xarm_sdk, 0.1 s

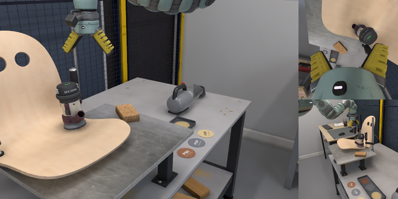R 350 390 448, -2 1 -100, 30 95 0, 87. Camera -492 372 631, 91 -18 -37, -19 -98 1
arm.set_servo_cartesian([350.2, 389.9, 448.3, 179.8, -1.2, 162.5])
arm.set_gripper_position(848)

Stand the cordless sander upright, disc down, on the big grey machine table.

arm.set_servo_cartesian([360.9, 407.1, 453.3, 180.0, -2.2, 153.4])
